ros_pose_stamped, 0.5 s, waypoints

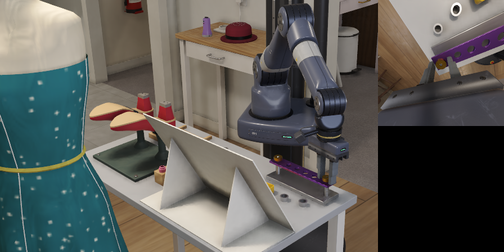R 569 284 873, 0 0 -100, -62 -78 0, 33. Camera 2017 480 1663, -85 -35 -40, -36 93 -6
pose: {position: {x: 0.5685, y: 0.2838, z: 0.8731}, orientation: {x: 0.944, y: -0.330, z: 0.000, w: 0.002}}
gripper: {position: 0.0334}

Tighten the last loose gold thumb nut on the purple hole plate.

pose: {position: {x: 0.5686, y: 0.2838, z: 0.8727}, orientation: {x: 0.994, y: 0.107, z: -0.002, w: 0.000}}
